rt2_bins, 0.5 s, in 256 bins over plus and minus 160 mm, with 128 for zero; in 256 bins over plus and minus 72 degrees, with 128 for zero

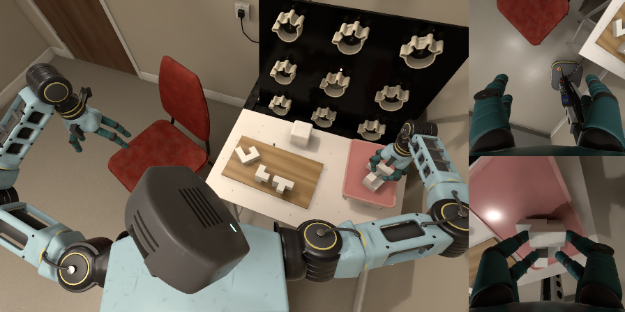R 376 -575 132, -5 7 -100, -79 -61 -1, 48, tips 19 -31 131, 19 33 131, -19 21 130, -19 -21 130. L 399 289 411, 0 0 -100, 0 -100 0, 112, tips 19 66 131, 19 -66 131, -19 -66 131, -19 66 131. Base. Camera -26 -112 1020, 49 5 -87, -4 -100 -8

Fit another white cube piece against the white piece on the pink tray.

0 128 128 124 128 128 128 180 128 128 128 128 127 128 128 127 128 128 129 128 128 128 128 128 128 128 0 128 128 128 128 128 128 128 128 128 128 128 128 128 128 128
